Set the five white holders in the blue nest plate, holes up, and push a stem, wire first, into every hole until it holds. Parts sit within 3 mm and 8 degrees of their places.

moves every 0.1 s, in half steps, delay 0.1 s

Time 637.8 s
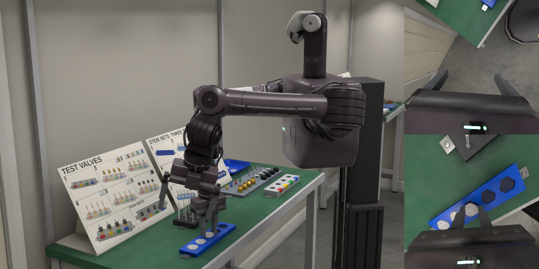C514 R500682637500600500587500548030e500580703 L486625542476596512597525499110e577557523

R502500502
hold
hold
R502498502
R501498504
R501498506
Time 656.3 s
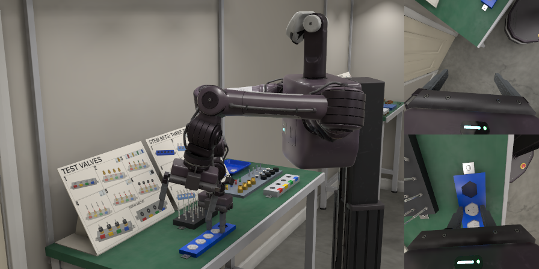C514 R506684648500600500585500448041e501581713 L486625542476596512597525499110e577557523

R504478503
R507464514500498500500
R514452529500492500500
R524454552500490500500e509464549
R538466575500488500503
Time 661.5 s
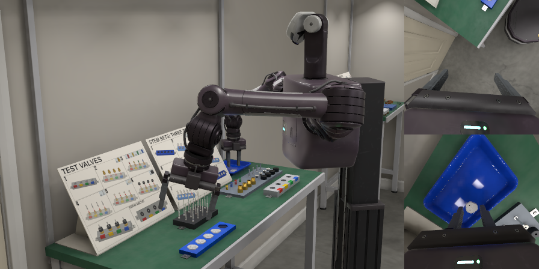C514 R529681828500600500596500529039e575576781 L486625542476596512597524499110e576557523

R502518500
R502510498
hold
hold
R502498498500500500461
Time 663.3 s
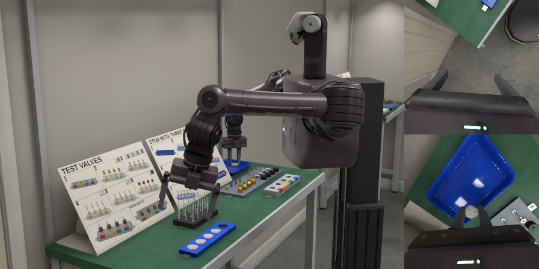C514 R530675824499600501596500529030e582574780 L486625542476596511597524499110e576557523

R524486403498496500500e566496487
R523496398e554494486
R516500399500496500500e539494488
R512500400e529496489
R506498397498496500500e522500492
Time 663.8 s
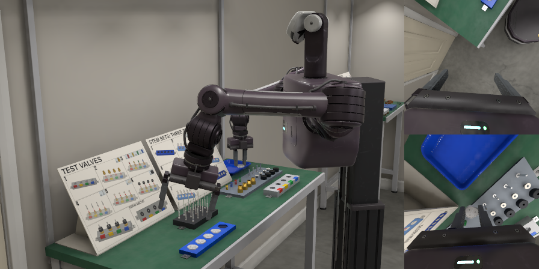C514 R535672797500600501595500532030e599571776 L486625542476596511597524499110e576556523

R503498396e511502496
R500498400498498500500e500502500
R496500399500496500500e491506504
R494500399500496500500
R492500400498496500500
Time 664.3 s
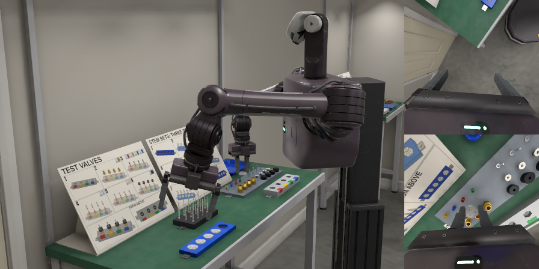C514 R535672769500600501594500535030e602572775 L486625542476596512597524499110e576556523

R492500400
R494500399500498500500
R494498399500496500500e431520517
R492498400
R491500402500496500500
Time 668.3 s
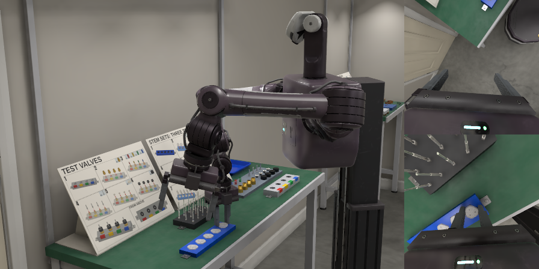C514 R511683659500600500588500548030e503583725 L486625542476596512597524499110e577556523

R502504502
hold
hold
R502500500500500500510
R502500500500500500506
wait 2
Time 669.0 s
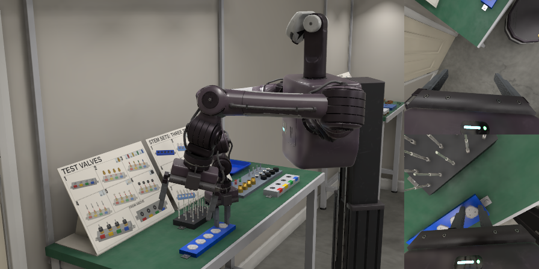C514 R511684659500600500588500548036e503584725 L486625542476596512597525499110e577556523

hold
hold
R502498502
R502490502
R502480502500498502476
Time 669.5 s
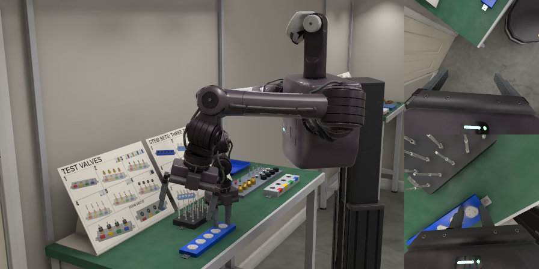C514 R511684659500600501588499548036e503584725 L486625542476596512597524499110e577556523

R502476502500484502500
R502476502500470500500
R500478502500466500500e498478500
R500478502500464500500e498476498
R500478502500464500500e500480500
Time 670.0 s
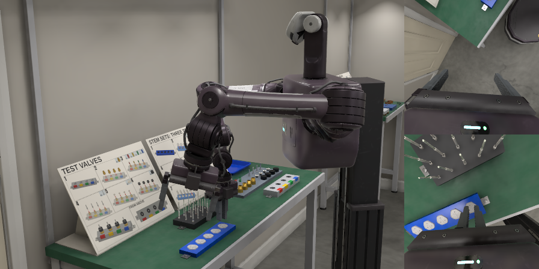C514 R511678659499600500575500566012e503579726 L486625542476596512597524499110e577557523

R500476502500464500500e500476500
R498478502500466500500
R498478502500466500500
R497478504500464500500
R493478503500464500500
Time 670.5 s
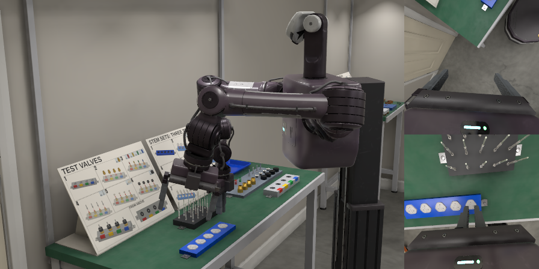C514 R510671659499600500548500588012e503573726 L486625542476596512597524499110e577556523

R493480505500464500500
R491480504500464500500
R491480504500466500500
R489482506500466500500
R487484505500464500500
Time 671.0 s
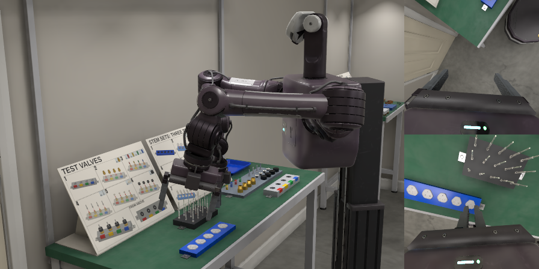C514 R507666660500600500515500599012e504568727 L486625542476596512597524499110e577556523

R485486505500464500500
R484488507500466500500e504482503
R482490507500466500500e504482503
R480492506500464500500e503486505
R482496509500464500500
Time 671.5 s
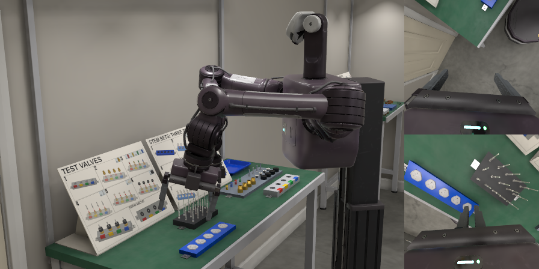C514 R503663661500600500481500598012e505564728 L486625542476596512597524499110e577557523

R480496506500466500500
R480498506500466500500
R480498506500464500500
R480498508500464500500
R480498508500466500500
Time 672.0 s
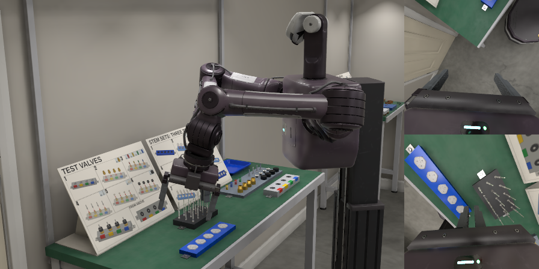C514 R497662662500600500448500586012e506562729 L486625542476596512597525499110e577557523

R480500506500466500500
R482500507500464500500
R480500508498464500500
R480502508498464502500
R482506509500466502500e500490492
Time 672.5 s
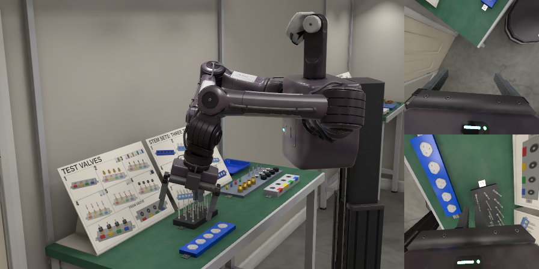C514 R491662664500600500424500565012e506560729 L486625542476596512597525499110e577557523

R484508507500466500500
R485510503500464500500
R491516502500464500500
R499520504500468500500
R501522504500480500500
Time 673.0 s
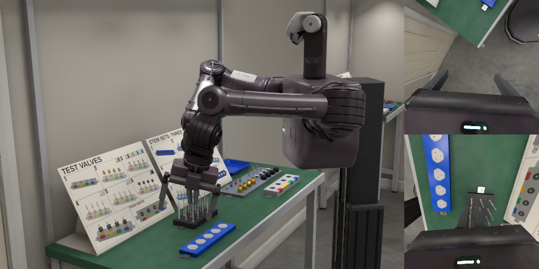C514 R486666665500600500406500533012e506559727 L486625542476596512597524499110e577557523

R502520502
R502520502
R502518502
R502510502
hold
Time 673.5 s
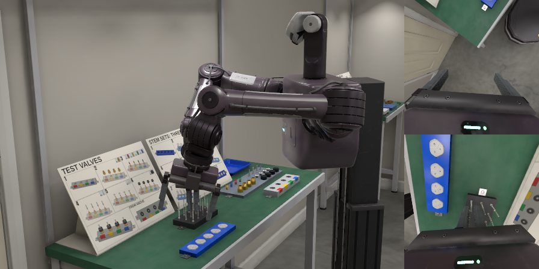C514 R486672665500600500404500527012e505562725 L486625542476596512597524499110e577557523

hold
R502498502500500502488
hold
hold
hold
hold
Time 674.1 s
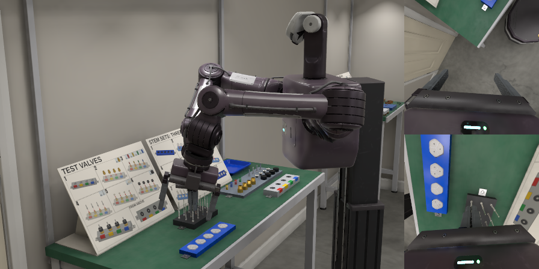C514 R486672665500600500404500527001e505562725 L486625542476596512597525499110e577557523

hold
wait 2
R502482502
R502466498500500500500
R502458478
R505460456
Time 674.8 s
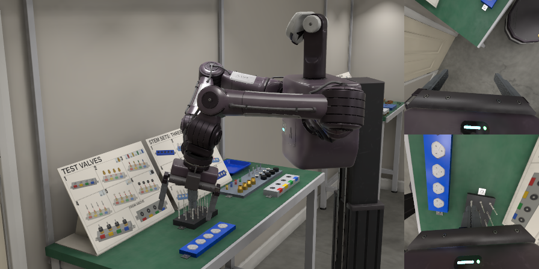C514 R486668665500600500404500528001e505560726 L486625542476596512597524499110e577557523

R506472430
R505488413
R505498405e490504410
R505500405
R505498407
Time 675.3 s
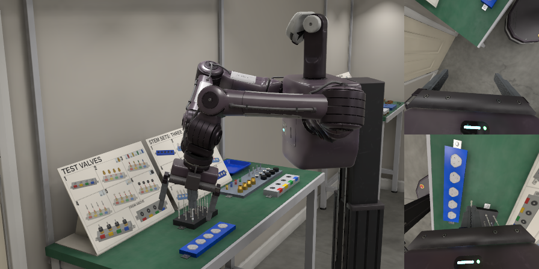C514 R487662644500600500404500527001e503558709 L486626542476596512597524499110e577557523

R506498409
R505502413
R506506422
R505516446
R501524474
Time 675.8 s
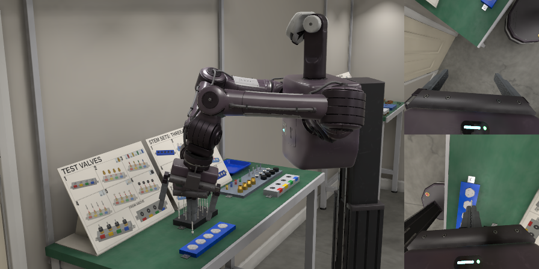C514 R488663619500600501404500527001e505563685 L486625542476596512597525499110e577557523

R500522492
R500514502
R503506505
R504502503
hold
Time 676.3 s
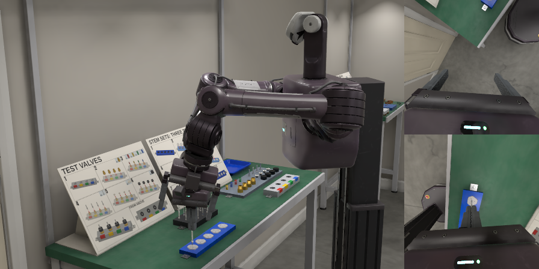C514 R488668615500600500404500527001e505566681 L486625542476596512597524499110e577557523

hold
hold
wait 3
R502500500
R502502500
R502504502
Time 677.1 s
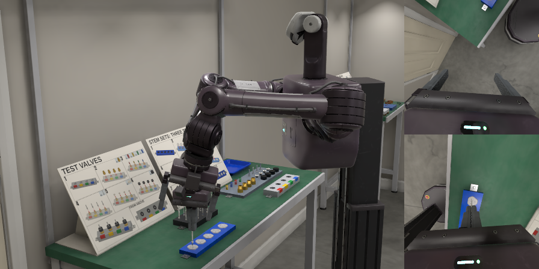C514 R488669615500600500404500527001e505566681 L486625542476596512597525499110e577557523

R502504502
R502502502
R502500502
hold
hold
R502504502
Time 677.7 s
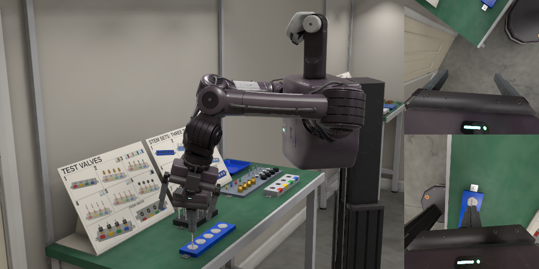C514 R488670615500600500404500527001e505567680 L486625542476596512597525499110e577557523

R502512502
R502512502
R502514502
hold
hold
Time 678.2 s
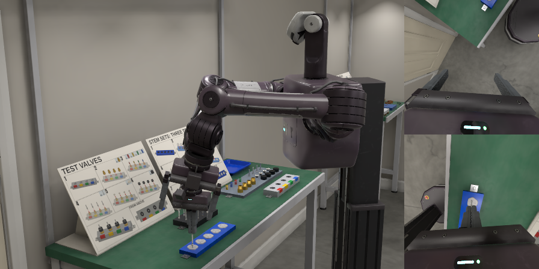C514 R488671615500600500404500528001e505568680 L486625542476596512597525499110e577556523

R502506502500500500510
R502500502500500500511
R502498502
hold
hold
R504496503
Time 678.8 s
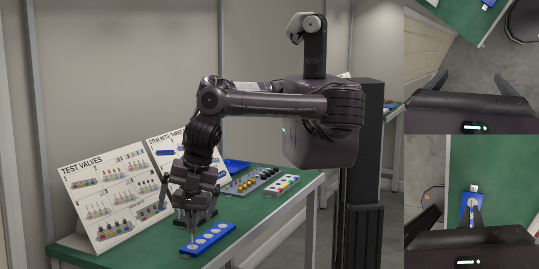C514 R487671615500600501404500528012e505568680 L486626542476596512597524499110e577557523

R504480503
R503464507
R503460525
R504466550
R504480572
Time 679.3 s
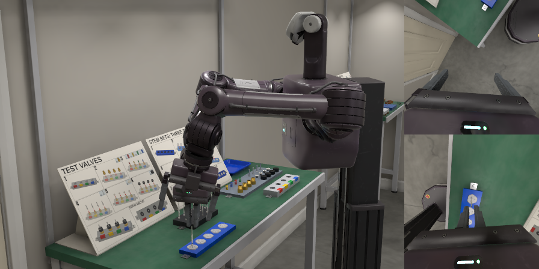C514 R488665617500600500404500527012e505564683 L486625542476596512597525499110e577557523

R506494589
R507498595
R506500593
R506500591e503486576
R508498593e509484575
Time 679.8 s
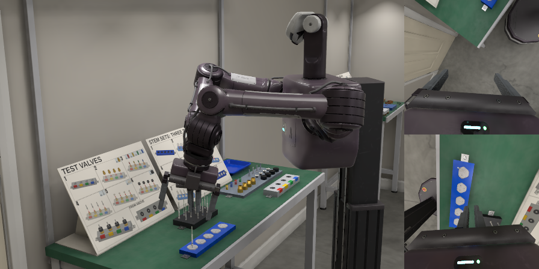C514 R489662640500600500404500528012e502560706 L486625542476596512597524499110e577557523

R507498595
R506500593
R505508587
R505518578
R504530550
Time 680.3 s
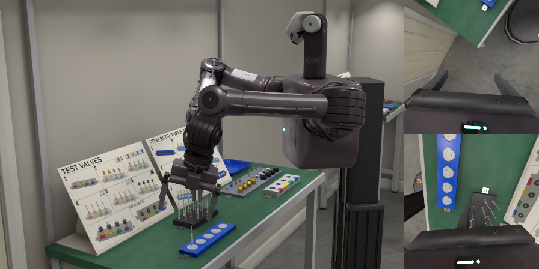C514 R490663665500600500404500527012e507557728 L486625542476596512597525499110e577557523

R504540519
R501534504
R500522502
R502510502
hold
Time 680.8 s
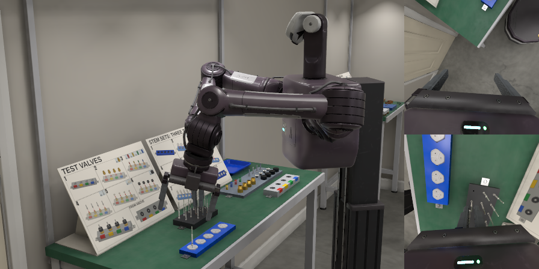C514 R490671672500600500404500528012e507562732 L486626542476596512597524499110e577557523

hold
R502498502500500500488
hold
hold
hold
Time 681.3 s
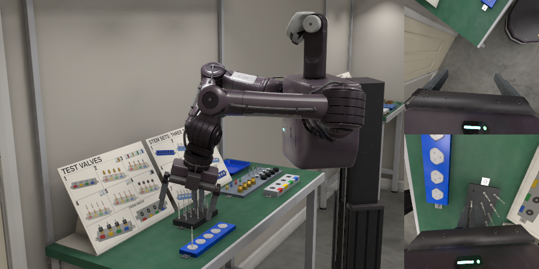C514 R491672672500600501404500527009e507562732 L486625542476596512597525499110e577557523

hold
hold
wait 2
R502484500
R500466498
R500458480
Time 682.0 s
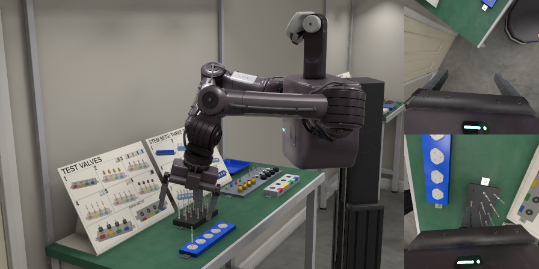C514 R491670672500600500404500527001e507561732 L486625542476596512597524499110e577557523

R499458453e492478460
R495472425e483486433
R493488405e477502412
R493498394e479512402
R493500394e486514397
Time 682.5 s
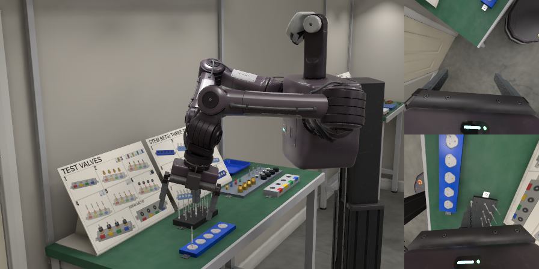C514 R489662659500600501404500528001e504557719 L486625542476596512597525499110e577557523

R494500397e494516399
R494498399e501516402
R494500407e508516410
R495502422
R498514449
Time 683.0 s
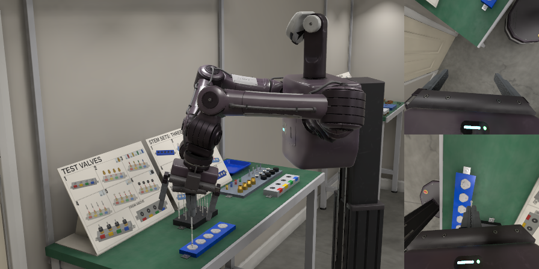C514 R486662627500600501404500528001e503561692 L486625542476596512597525499110e577557523

R499524473
R500522492
R500514500
R502506502
hold
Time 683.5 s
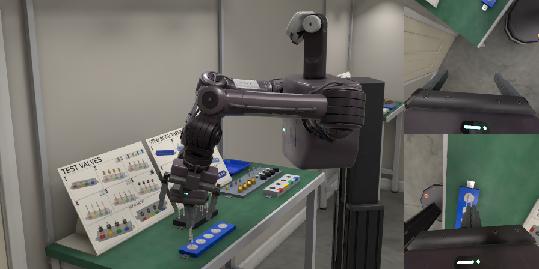C514 R486667618500600501404500527001e505565683 L486625542476596512597525499110e577556523

hold
hold
hold
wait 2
R500502502
R500504502
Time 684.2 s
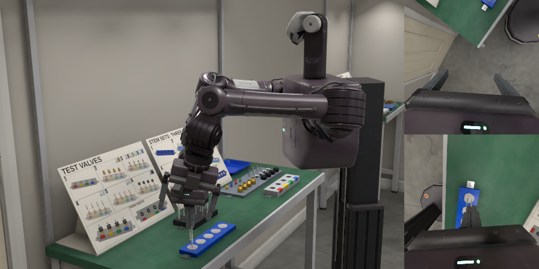C514 R486668618500600501404500527001e504566683 L486625542476596512597525499110e577557523

R502504502
R502504502
R502504502
hold
R504500503
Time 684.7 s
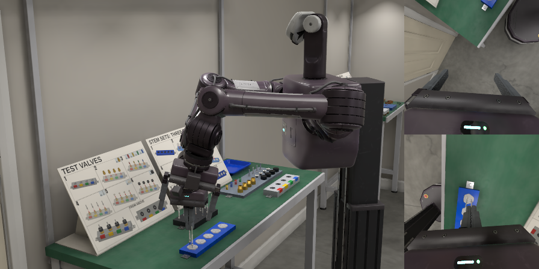C514 R485669618500600501404500527001e504567683 L486625542476596512597524499110e577557523

hold
hold
hold
R502506502
R502512502
R502510502
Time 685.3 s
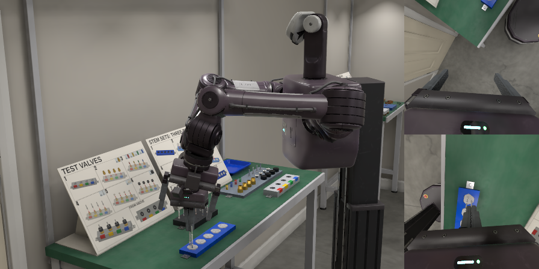C514 R486670618500600501404500528001e504567683 L486625542476596512597525499110e577557523

R502514502
hold
R502512502
hold
hold
R502506502498500500510
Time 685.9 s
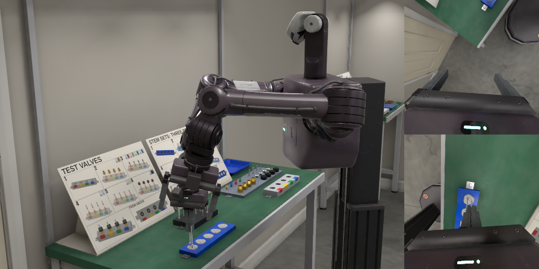C514 R486670618500600501404500528001e505568682 L486625542476596512597525499110e576556523

R502500502498500500511
R502498502
hold
hold
hold
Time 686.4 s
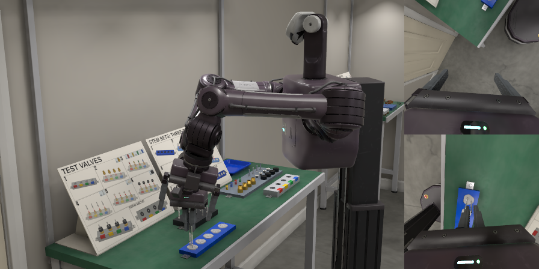C514 R485670618500600500404500528012e504567683 L486625542476596512597524499110e577557523

hold
R502496502
R502482502
R503466507500502500500
R501462527500514500500
R498466551500526500500
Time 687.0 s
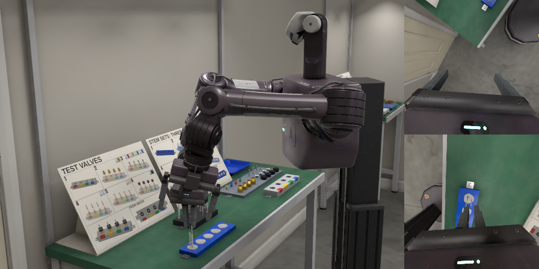C514 R485668618500600500404500528012e504565684 L486625542476596512597524499110e577557523

R493480576500530500500
R490494598500532500500
R491500606500532500500
R491500604500530500500
R492498602500530500500e508494583
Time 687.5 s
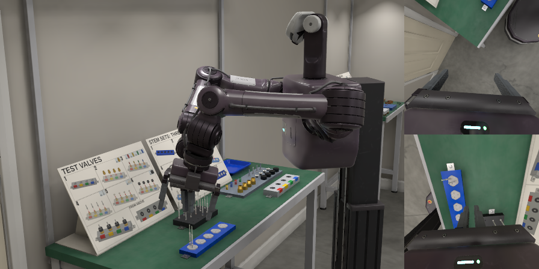C514 R483662640500600500416500554012e502562706 L486625542476596512597524499110e577557523

R492500600500532500500
R493508595500532498500
R494516582500528498500
R498530551502516500500
R500540518502506500500
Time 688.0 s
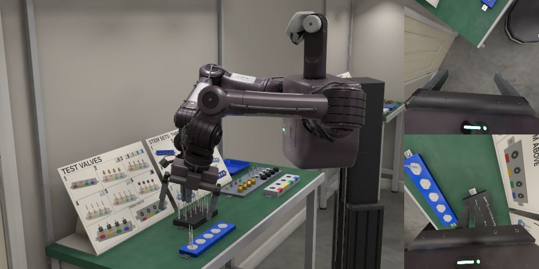C514 R481664666500600499435501576012e505563729 L486625542476596512597525499110e577557523

R501534504
R502524500
R502510500
hold
hold
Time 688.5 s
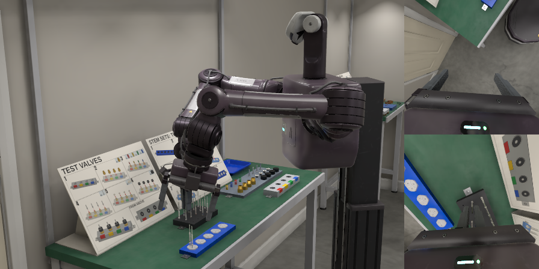C514 R481672668500600500437500578012e505567729 L486626542476596512597524499110e577557523

R502498502498500500488
hold
hold
hold
hold
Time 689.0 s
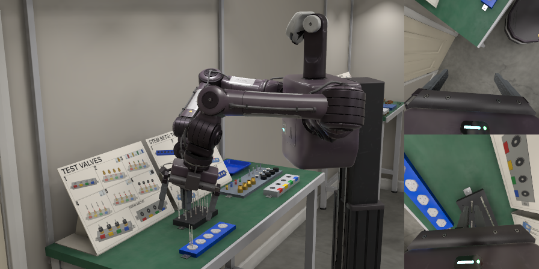C514 R480672668500600500437501578012e505567730 L486625542476596512597525499110e577557523

hold
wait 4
R504500501
R504500501500500500500
hold
hold
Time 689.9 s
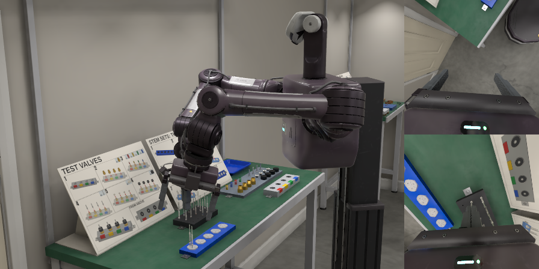C514 R480672669500600500437500578001e505567729 L486625542476596512597524499110e577557523

R504484501
R505466497
R509456477
R511456455
R514472429e486486438
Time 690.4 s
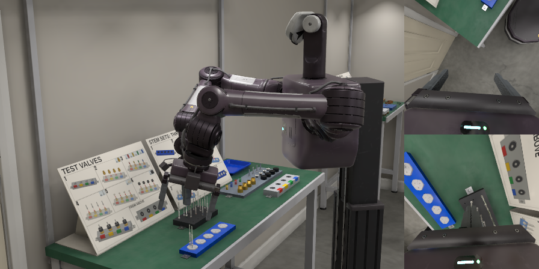C514 R481666666500600500437500578001e505564729 L486625542476596512597524499110e577557523

R518488410
R520496402
R519500404
R521498404
R521498404
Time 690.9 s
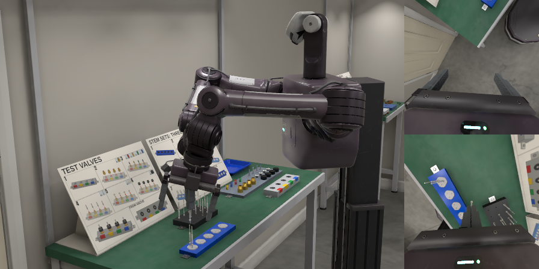C514 R485662644500600500437500578001e501564708 L486626542476596512597524499110e577557523

R520500412
R517504424
R511516447
R508526473
R504522493
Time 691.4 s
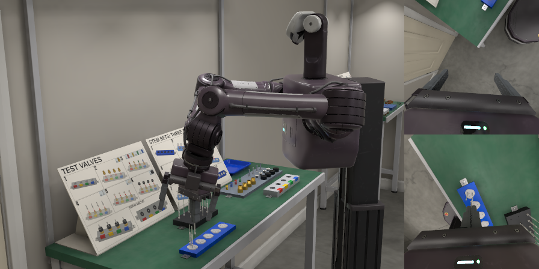C514 R490663620500600500437500578001e503568687 L486625542476596512597525499110e577556523

R502514502
hold
hold
hold
hold
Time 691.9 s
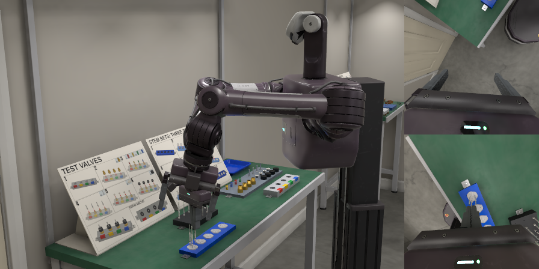C514 R490668618500600500437500578001e503570685 L486625542476596512597524499110e577556523

hold
R499498504
hold
hold
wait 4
R502502502
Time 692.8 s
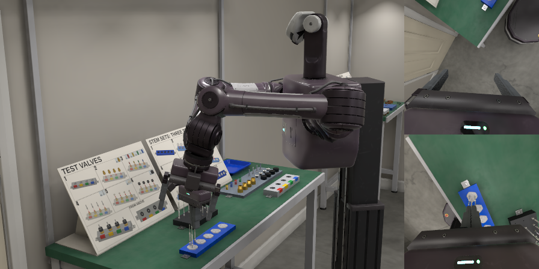C514 R490668618500600500437500578001e503570685 L486625542476596512597525499110e577556523

R501504504
R501504504
R502504502
R502504502
R502502502
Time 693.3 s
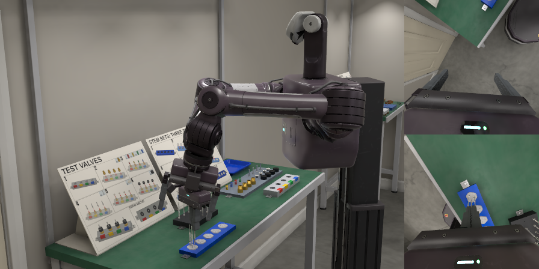C514 R490669618500600500437500578001e503571685 L486625542476596512597524499110e577556523

hold
hold
R504506503
R504512503
R502512500
R502514502
